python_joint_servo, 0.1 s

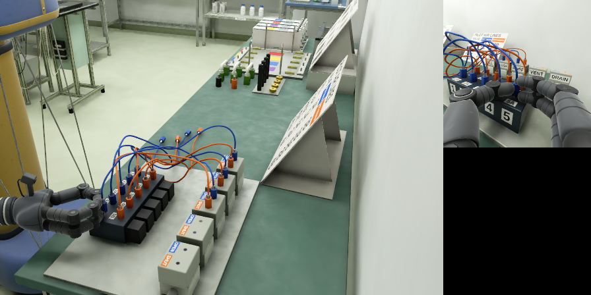R joints 41 74 -99 82 55 16 170, 759 -629 81, 92 38 -1, 38 -92 5, 4, tips 0 -16 159, 15 8 161, -15 12 160. Torso joints 847. Camera 1176 -1233 622, -22 84 -49, 97 26 2
arm.servo_j([0.718, 1.286, -1.727, 1.438, 0.960, 0.275, 2.974])
arm.gripper.move(0.004)
arm.move_thumb(0.000, -0.016, 0.159)
arm.move_index(0.015, 0.008, 0.161)
arm.move_middle(-0.015, 0.012, 0.160)
torso.move(0.847)

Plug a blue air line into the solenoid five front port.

arm.servo_j([0.717, 1.288, -1.726, 1.441, 0.960, 0.275, 2.976])
arm.gripper.move(0.000)
arm.move_thumb(0.000, -0.006, 0.153)
arm.move_index(0.015, -0.001, 0.156)
arm.move_middle(-0.015, 0.005, 0.156)
